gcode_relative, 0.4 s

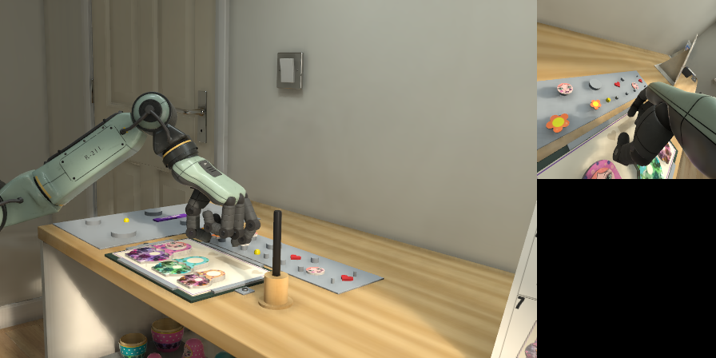R 441 -515 829, -1 0 -100, 15 -99 -1, 23, tips 22 27 129, 22 86 131, 8 52 90, -13 48 79. Camera -414 -1090 1140, 86 48 -18, 49 -87 3

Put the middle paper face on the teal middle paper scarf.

G91 G1 X8.1 Y-40.9 Z0.1 A0.0 B0.0 C12.6 S23.3
